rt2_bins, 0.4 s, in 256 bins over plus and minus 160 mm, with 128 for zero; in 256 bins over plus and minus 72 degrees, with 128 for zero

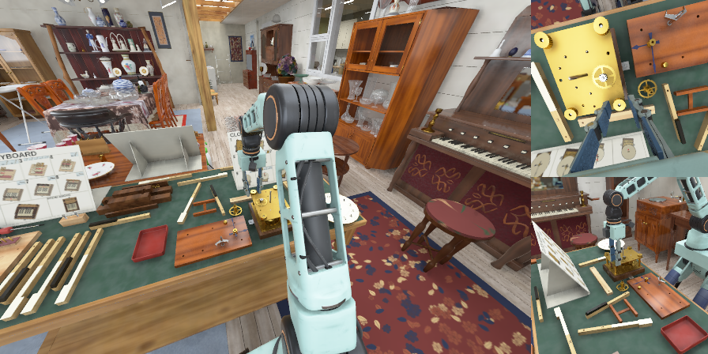R 565 -65 119, 0 0 -100, 0 100 0, 39. Base. Camera 2 103 602, 76 -30 -58, -37 -93 0

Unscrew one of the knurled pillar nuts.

0 128 128 128 128 128 128 255 128 128 128
